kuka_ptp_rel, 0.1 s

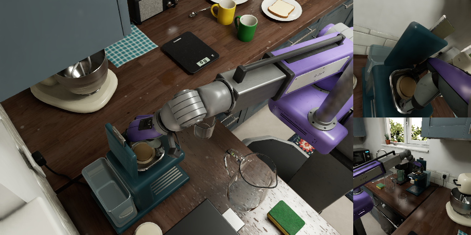R joints -83 103 147 -25 -73 43, 193 702 229, 1 3 -100, 74 67 3, 69, tips 15 3 123, 24 88 123, 6 86 122, -8 29 65, -17 31 56. Torso joints 694. Camera -155 865 952, 43 -35 -83, -63 -77 0

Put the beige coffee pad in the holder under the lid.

PTP_REL {A1 -0.01, A2 0.56, A3 1.2, A4 0.06, A5 -0.51, A6 -0.23}
GRIP(70.3)
